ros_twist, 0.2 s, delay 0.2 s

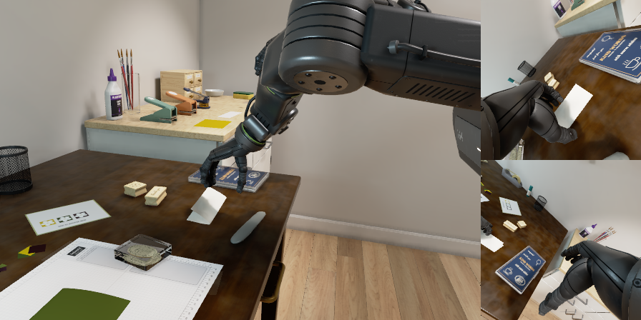R 515 -256 291, 0 0 -100, 100 0 0, 81, tips 13 -10 103, 18 89 104, 3 90 105, -11 90 102, -24 88 86. L 568 -10 66, 4 0 -100, -98 20 -4, 54, tips 13 -7 104, 18 -73 105, 4 -73 106, -11 -73 103, -23 -74 92. Camera 350 698 349, 24 -92 -29, -96 -27 4

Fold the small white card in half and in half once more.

right_twist: {linear: {x: 0.000, y: 0.000, z: 0.000}, angular: {x: 0.00, y: 0.00, z: 0.00}}
right_gripper: {position: 0.081}
right_thumb: {thumb_x: 0.000, thumb_y: 0.000, thumb_z: 0.000}
right_index: {index_x: 0.000, index_y: 0.000, index_z: 0.000}
right_middle: {middle_x: 0.000, middle_y: 0.000, middle_z: 0.000}
right_ring: {ring_x: 0.000, ring_y: 0.000, ring_z: 0.000}
right_little: {little_x: 0.000, little_y: 0.000, little_z: 0.000}
left_twist: {linear: {x: 0.039, y: 0.016, z: 0.005}, angular: {x: 0.05, y: 0.05, z: -0.72}}
left_gripper: {position: 0.081}
left_thumb: {thumb_x: 0.000, thumb_y: 0.053, thumb_z: -0.031}
left_index: {index_x: 0.000, index_y: -0.059, index_z: -0.036}
left_middle: {middle_x: 0.000, middle_y: -0.057, middle_z: -0.035}
left_ring: {ring_x: 0.000, ring_y: -0.051, ring_z: -0.028}
left_little: {little_x: 0.000, little_y: -0.039, little_z: -0.029}
